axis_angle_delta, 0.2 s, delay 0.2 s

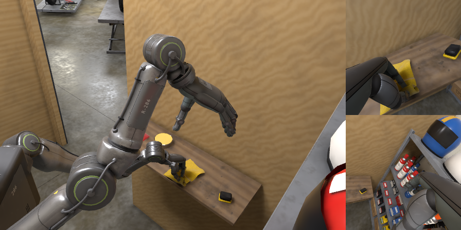R 710 14 630, 0 0 -100, 100 0 0, 114, tips 18 -13 147, 25 124 148, 5 125 149, -15 125 145, -33 123 122. L 732 342 42, 17 -18 -97, -71 -71 1, 0, tips 18 -44 147, 19 -66 148, 8 -51 79, -12 -50 70, -26 -48 65. Camera 550 -547 1081, 11 80 -59, 99 -10 6

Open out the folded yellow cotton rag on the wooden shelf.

right position: 0.0 0.0 0.0; rotation: 0.76 -0.65 -0.01 0.1
left position: 0.0 0.0 0.0; gripper: 1.6; thumb: -0.1 1.2 0.1; index: -0.2 -1.3 0.1; middle: -0.1 -0.1 1.0; ring: 0.0 0.2 0.9; little: 0.1 0.2 0.5
